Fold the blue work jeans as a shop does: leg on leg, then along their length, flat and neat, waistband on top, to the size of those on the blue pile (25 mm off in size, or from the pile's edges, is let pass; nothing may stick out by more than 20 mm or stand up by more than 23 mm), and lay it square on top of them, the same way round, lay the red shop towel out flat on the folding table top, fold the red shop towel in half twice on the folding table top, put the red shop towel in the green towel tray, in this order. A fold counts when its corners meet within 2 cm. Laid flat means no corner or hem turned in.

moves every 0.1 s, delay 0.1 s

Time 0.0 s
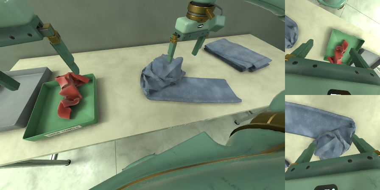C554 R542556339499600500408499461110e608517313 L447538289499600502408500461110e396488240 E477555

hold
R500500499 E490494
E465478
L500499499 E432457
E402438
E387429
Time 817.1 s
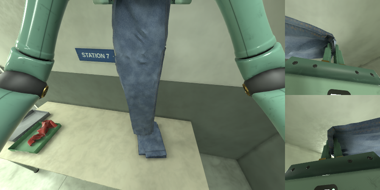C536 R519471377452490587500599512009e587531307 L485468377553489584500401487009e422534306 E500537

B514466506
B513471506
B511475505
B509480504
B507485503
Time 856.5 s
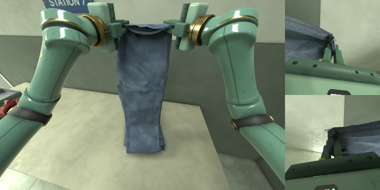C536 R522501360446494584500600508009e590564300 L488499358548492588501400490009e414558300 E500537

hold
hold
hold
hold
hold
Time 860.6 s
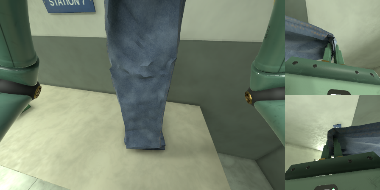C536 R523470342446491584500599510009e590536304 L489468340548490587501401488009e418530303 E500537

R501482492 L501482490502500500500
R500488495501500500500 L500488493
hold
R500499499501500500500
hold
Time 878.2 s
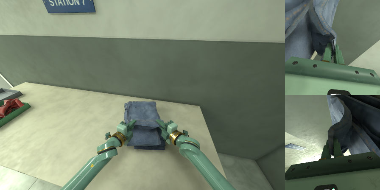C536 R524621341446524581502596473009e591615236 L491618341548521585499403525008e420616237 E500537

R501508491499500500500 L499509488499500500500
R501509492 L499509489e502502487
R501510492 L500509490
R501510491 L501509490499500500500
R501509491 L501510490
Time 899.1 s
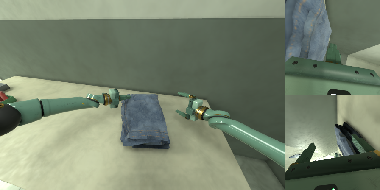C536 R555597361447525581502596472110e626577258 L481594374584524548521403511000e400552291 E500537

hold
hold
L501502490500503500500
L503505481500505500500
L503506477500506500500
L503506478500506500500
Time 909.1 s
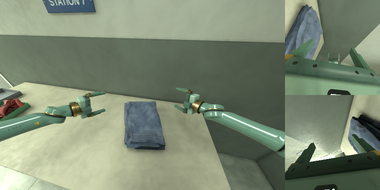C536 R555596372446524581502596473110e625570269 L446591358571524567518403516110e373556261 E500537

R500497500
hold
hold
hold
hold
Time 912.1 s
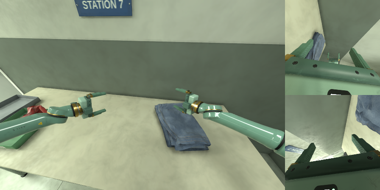C536 R555597373446524581502596472110e621571270 L446592358571524567518403516110e370558262 E500537

B503563493
B503563493
B503563493
B503564493
B504566493
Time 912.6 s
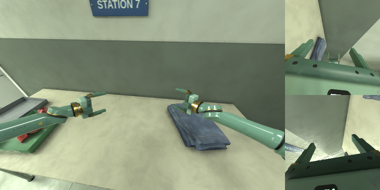C536 R555597373447524581502596472110e621571270 L446592358571524567518403516110e369558262 E500537

B504567493
B503566493
B503565493
B503565493
B503566493
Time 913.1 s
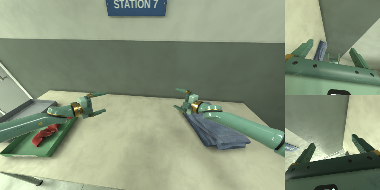C536 R555597373447524581502596472110e620571270 L446592358571524567518403516110e369558262 E500537

B504564493
B504563493
B503563493
B503562494
B503560494
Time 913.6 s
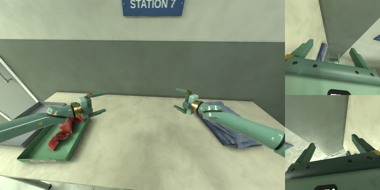C536 R555597373447524581502596472110e621571270 L446592358571524567518403516110e370558262 E500537

B503559494
B503557494
B503556494
B503554494
B502553494
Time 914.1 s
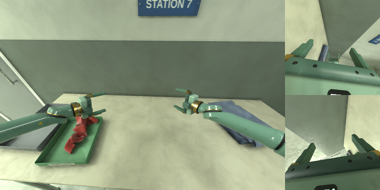C536 R555597373447524581502596472110e621571270 L446592358571524567518403516110e370558262 E500537

B502550495
B502548495
B503545495
B502543495
B502540496
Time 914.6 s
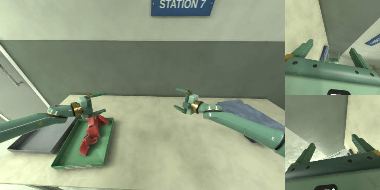C536 R555597373447524581502596472110e622571270 L446592358571524567518403516110e371558262 E500537

B502537496
B502535496
B501532497
B501529497
B501526497
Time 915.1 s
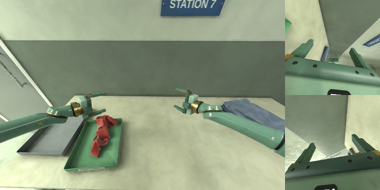C536 R555597373447525581502596472110e623571270 L446592358571524567518403516110e372558262 E500537

B501523497
B501519498
B501516499
B501513499
B501510499
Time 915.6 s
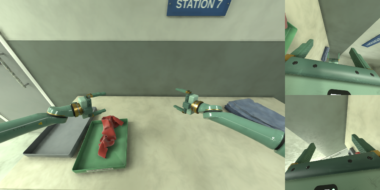C536 R555597373447524581502596472110e624571270 L446592358571524567518403516110e373558262 E500537

B500506499
B500503499
hold
hold
hold
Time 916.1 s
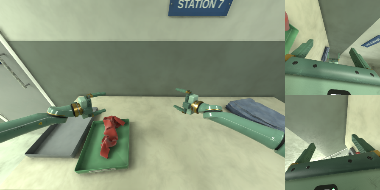C536 R555597373447524581502596472110e624571270 L446592358571524567518403516110e373558262 E500537

hold
hold
hold
E512508
E538526
E569546
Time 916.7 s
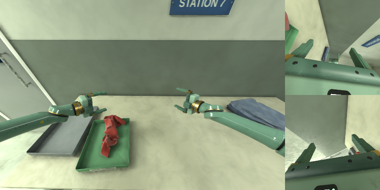C538 R562597371450524583501596472110e626570265 L452592361574524563519403515110e375558268 E503539

E589559
E588559
E564543
hold
hold
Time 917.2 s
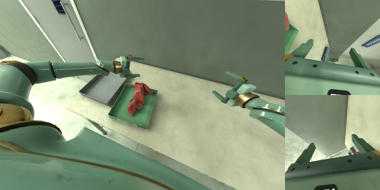C553 R611592341486524596490596474110e630565219 L506587374592524531523403507110e399553317 E525554

hold
hold
hold
hold
L498506494497498505496
L495512488494497511493
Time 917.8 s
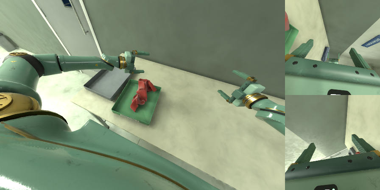C554 R613592339487524596490596474110e630565217 L508588373592527530526404508106e400551319 E526554

L494514486492496513500
L495514487492495513496
L495515486492495513500
L493515484492496513496
L492516484492496513500
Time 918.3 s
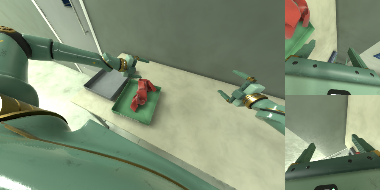C554 R613592339487524596490596474110e630565217 L505595366580551531545414525095e403532323 E526554

L492516485492495514497e519468508
L492515486492495514500e516478506
L492515486492496514496e513487505
L493515484492496514500e512491505
L493515482491496513496e512492505
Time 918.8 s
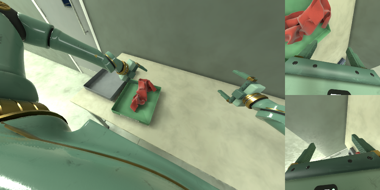C554 R613592340487524596490596474110e630565217 L501604359562573529561432541088e410522326 E526554

L492515483491496513500
L493514484492496513497
L493512485492496513500
L491512484492496513496e516495506
L492511484492496513500e516498506
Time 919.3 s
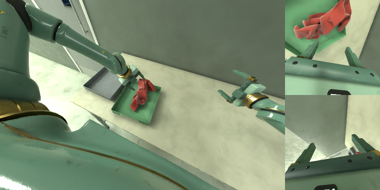C554 R612592339487524596490596474110e630565217 L497611351542589520570455555077e418518329 E526554

L493512484492495513496e518500507
L493512484492495514500e517502507
L493511484492496513497e516504506
L492512483492496513500e515506506
L492512484492496513496e516507506
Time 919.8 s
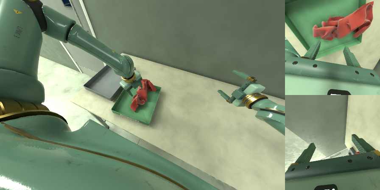C554 R612591339487524596490596474110e630565217 L494618342518598509573481565070e426519333 E526554

L491511484492495513500e515508506
L491510485493496512500e513510506
L494505491496498507500
L497502497498499503500
hold
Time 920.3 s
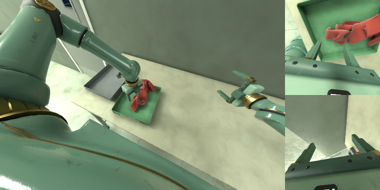C553 R613593340487524596490596474110e630566217 L491624337501600499571500571066e432524335 E526554

hold
L498501497502505496497e484510498
L495502494504510492493e467518494
L493503493504513490500e462522491
L494502495504513490497e465520489
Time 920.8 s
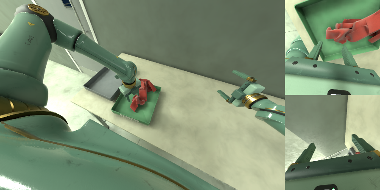C554 R613592340487524596490596475110e630566217 L489624335510599502578491561059e422529333 E526554

L495505495504512491500e467523488
L498504496504512491497e470521487
L497505496504512490500e472520485
L496505496505513490497e473518484
L496506496505512490500
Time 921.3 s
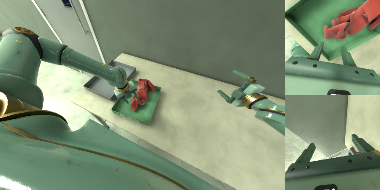C553 R613592340487524596490596474110e630565217 L487626333528596505587472540050e407540326 E526554

L497507496504512491496
L499508496504512491500
L499508496504512491497
L499509497504512490500
L500509498504513490497
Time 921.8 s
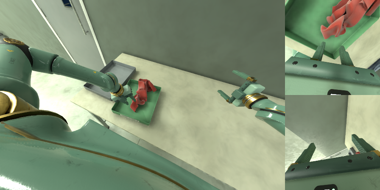C553 R613592340487524596490596474110e630565217 L486630330545589504588455518043e399543320 E526554

L501510498504513491500
L501510499503511492500
L500515499502506495500e499510498
L499519500501502498500
L499524500
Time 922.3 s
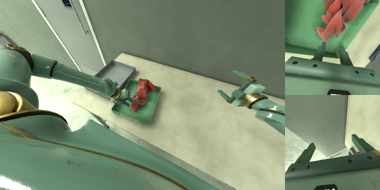C553 R613592339487524596490596474110e630565217 L486637329555584501584445502040e398547319 E526554

L500524501
L500516500
hold
hold
hold
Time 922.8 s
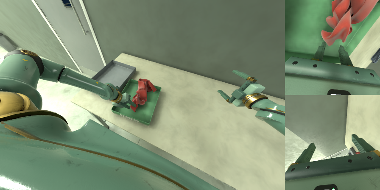C553 R613592339487524596490596474110e630565217 L486644330555584501584445502040e401551320 E526554

L499503498
L498506496
L499508497
L500508499
L500509499
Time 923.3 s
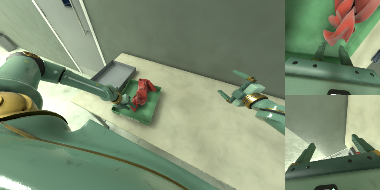C553 R613592339487524596490596474110e630565217 L486647329555584501584445502040e402553320 E526554

L501508500
L501508500
L501508500
L504505500
L508502501
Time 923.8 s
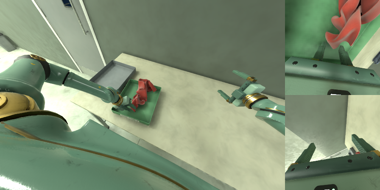C554 R613592339487524596490596474110e630565217 L487651328555584501584445502040e404556321 E526554

L509501501
L509501501
L509500500
L508500500
L505500500
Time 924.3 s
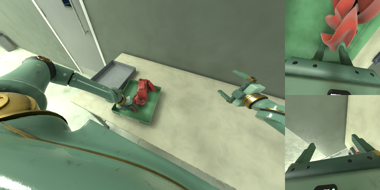C554 R613592339487524596490596474110e630565217 L492652329555584501584445502040e407558322 E526554

hold
L500499500
hold
L499500500500500500493
L498501500
L497501500500500500492
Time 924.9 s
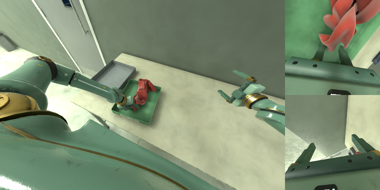C553 R613592339487524596490596474110e630565217 L492652329555584501584445502033e407558322 E526554

L496501499
L496502499500500499492
L496502499
L495502500500500500493
L496501500
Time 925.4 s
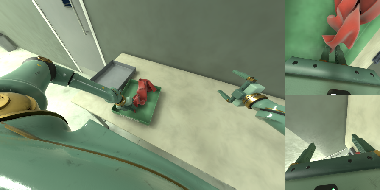C553 R613592339487524596490596474110e630565217 L490653329555583501583445502009e406558322 E526554

L496501500500500500497
L497502500
L497502500500500500495
L498501499
L498501499
